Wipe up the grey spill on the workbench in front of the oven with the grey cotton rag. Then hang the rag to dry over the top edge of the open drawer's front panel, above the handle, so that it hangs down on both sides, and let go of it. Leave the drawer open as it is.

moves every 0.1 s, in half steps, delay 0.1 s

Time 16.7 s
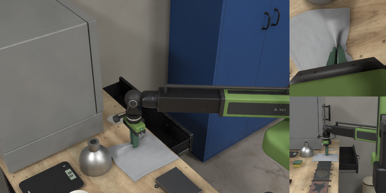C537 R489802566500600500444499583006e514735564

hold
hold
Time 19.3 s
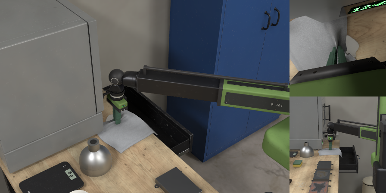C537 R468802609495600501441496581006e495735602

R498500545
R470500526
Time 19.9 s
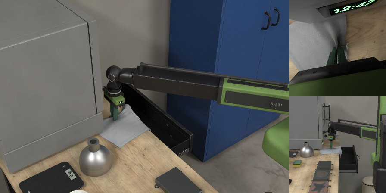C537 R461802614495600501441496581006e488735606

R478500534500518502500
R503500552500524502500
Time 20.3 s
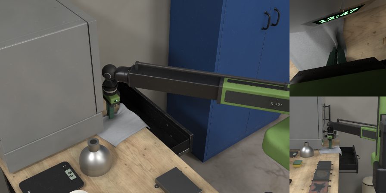C537 R459802620495600502450496587006e486735612

R545500559498538500500
R550500554498544498500
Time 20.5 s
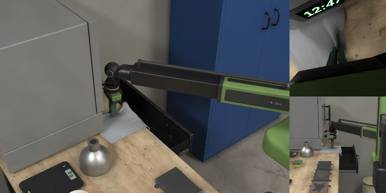C537 R462802624495600501459497591006e489735616

R554500552498548498500
R557500547497550496500
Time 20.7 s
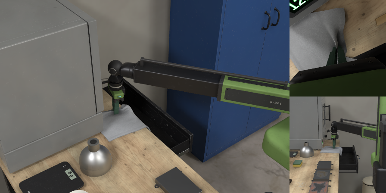C537 R466802628495600501470498595006e493735619

R561500546497552496500
R565500549499552496500
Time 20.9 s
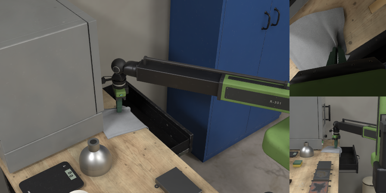C537 R470802632496600501484499599006e496735622

R572500550499552496500
R579500555499550496500
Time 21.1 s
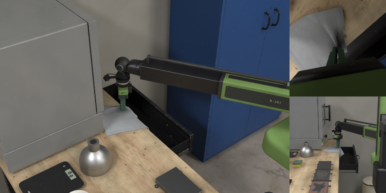C537 R475802635497600501497499600006e501735625

R581500559499548496500
R584500560499548496500
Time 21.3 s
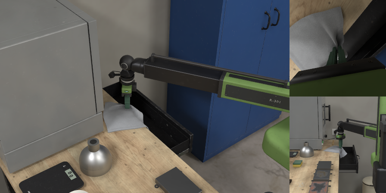C537 R482802640498600501511499599006e506735629

R584500562499546496500
R586500562498544498500
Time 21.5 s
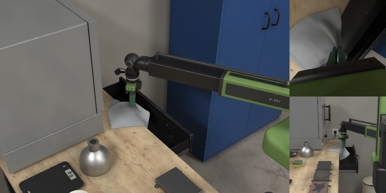C537 R488802645499600501523499597006e511735633

R584500562500542498500
R579500557500538498500
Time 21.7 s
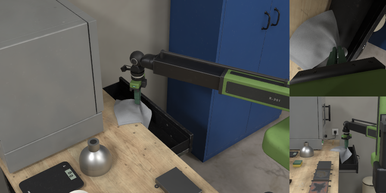C537 R495802650499600501534500594006e518735638

R567500549500532498500
R547500534500522498500
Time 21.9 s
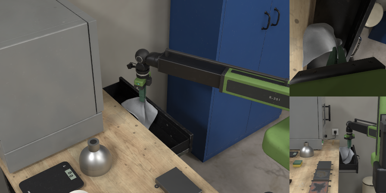C537 R501802654500600501543500590006e523735641

R526500520
hold
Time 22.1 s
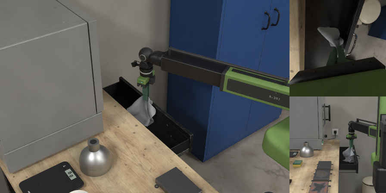C537 R503802656500600500547500588006e525735643

hold
hold
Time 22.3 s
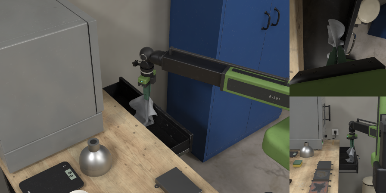C537 R504802656500600500548500588006e525735643

hold
hold
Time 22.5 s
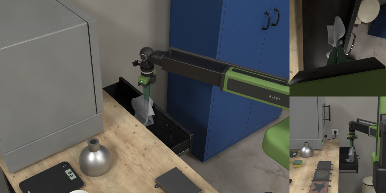C537 R504802656500600500548500588006e525735643

hold
hold
